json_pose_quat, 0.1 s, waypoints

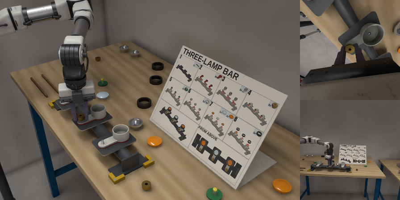R 398 -414 86, -1 0 -100, 92 -40 -1, 27. Base. Camera 67 -1261 711, 50 68 -54, 80 -60 -1
{"arm": {"position": [0.398, -0.414, 0.086], "rotation": [0.002, -0.836, -0.549, 0.004], "gripper": 0.027}, "base": [0.000, 0.000, 0.000]}

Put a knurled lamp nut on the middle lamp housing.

{"arm": {"position": [0.399, -0.413, 0.086], "rotation": [0.002, -0.833, -0.554, 0.003], "gripper": 0.036}}
